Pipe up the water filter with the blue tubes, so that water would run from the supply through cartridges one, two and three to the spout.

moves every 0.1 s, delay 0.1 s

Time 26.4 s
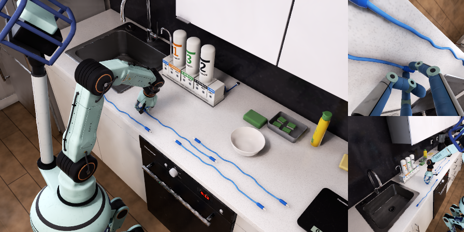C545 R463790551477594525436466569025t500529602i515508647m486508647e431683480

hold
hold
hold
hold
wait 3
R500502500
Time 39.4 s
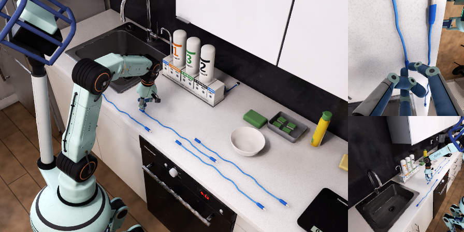C545 R465781548487599505402488485016t500528601i511507646m493499648e429683480

R501498499500485496500
R501498499500485496500
R501497498499485496500
R501497498499485497500t500501501
R501498499500485497500t500501502
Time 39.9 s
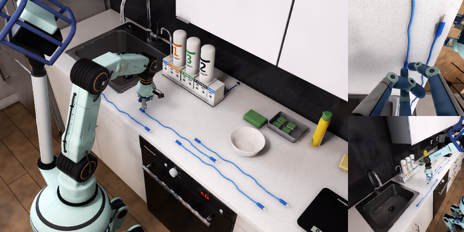C545 R465779547493600501409494458016t500528601i511507646m493499648e427682479

R501498499500485496500
R501497498500485496500
R501497499500486497500t500500498
R500498499500489497500t500499498
R500499500500492498500
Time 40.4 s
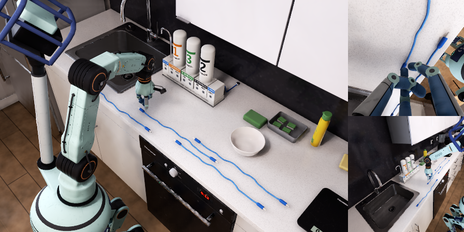C545 R466778547499600500423499436016t500528601i511507646m493499648e426681478

R500499500500495499500
R500500500
hold
Rt500501501
hold
Rt500497509i504502502m496502502
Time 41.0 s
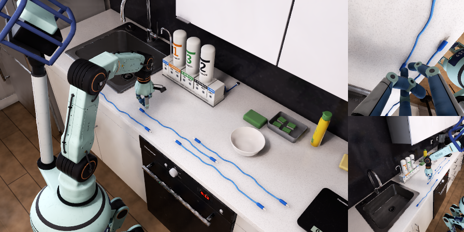C545 R466778547500600500426500433016t500528601i511507646m493499648e426681478

Rt500479531i519511506m479513506
Rt500438548i540523505m456528505
Rt500410539i551529499m444536498
Rt500414515i543525494m453531493
Rt500446498i526515494
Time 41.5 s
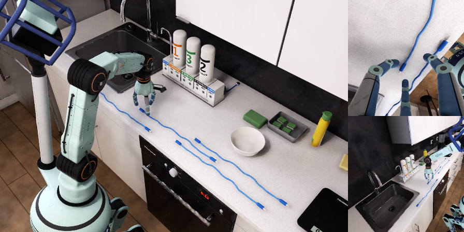C545 R466778547500600500426500433112t500444653i559535650m441533652e426681478

Rt500474494
hold
Rt500497498i500500499m500500499
Rt500513500i490494500m510494500
R500501499t500514500m510494500
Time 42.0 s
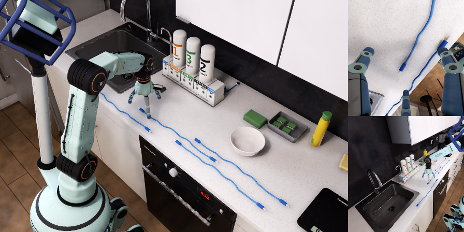C545 R466778547500600500426500433141t500421647i568539647m432539647e426681478

R500503499t500512500i491494500m509495500
R499504499t500506499i491495499m509495499
R499505500500499499500t500504499i491495499m509495499
R499505500t500504500i491495500m509495500
R499505499t500506500i490494500m510494500
